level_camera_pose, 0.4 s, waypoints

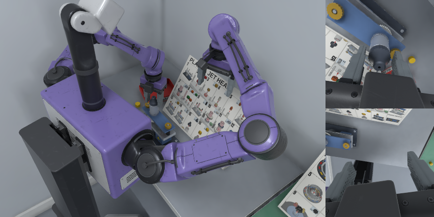R 173 631 756, 0 100 0, 83 0 -56, 94. L -37 829 898, 0 100 0, -89 0 46, 48. Base. Camera 1014, 0 70 72, 100 0 0
R543658439500600500583500444094 L491707475500600500411500546048 B500500500

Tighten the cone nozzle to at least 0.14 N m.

L491707475499600500417500444048
